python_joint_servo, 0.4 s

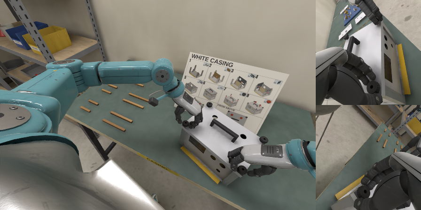R joints 72 38 -78 108 93 -63 -36, 381 -55 1006, 0 -1 -100, -17 99 -1, 28, tips 16 25 125, 24 68 126, 6 69 126. L joints 63 56 -67 114 84 -58 -19, 422 167 1007, 0 1 -100, -34 94 1, 27, tips 15 -25 124, 24 -68 125, 6 -68 125. Torso joints 385. Base. Head 39 47. Camera 106 50 1442, 54 43 -73, 63 -78 0
right.servo_j([1.253, 0.656, -1.361, 1.889, 1.627, -1.094, -0.631])
right.gripper.move(0.028)
right.move_thumb(0.016, 0.025, 0.125)
right.move_index(0.024, 0.068, 0.126)
right.move_middle(0.006, 0.069, 0.126)
left.servo_j([1.094, 0.981, -1.172, 1.983, 1.471, -1.017, -0.337])
left.gripper.move(0.027)
left.move_thumb(0.015, -0.025, 0.124)
left.move_index(0.024, -0.068, 0.125)
left.move_middle(0.006, -0.068, 0.125)
torso.move(0.385)
base.move(0.000, 0.000, 0.000)
head.move(0.677, 0.812)

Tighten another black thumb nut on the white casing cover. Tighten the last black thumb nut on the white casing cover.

right.servo_j([1.318, 0.397, -1.374, 1.515, 1.912, -1.557, -1.479])
right.gripper.move(0.027)
right.move_thumb(0.015, 0.026, 0.125)
left.servo_j([0.872, 0.910, -0.997, 2.264, 0.729, -1.324, 0.786])
left.move_middle(0.006, -0.067, 0.125)
torso.move(0.384)
head.move(0.676, 0.812)
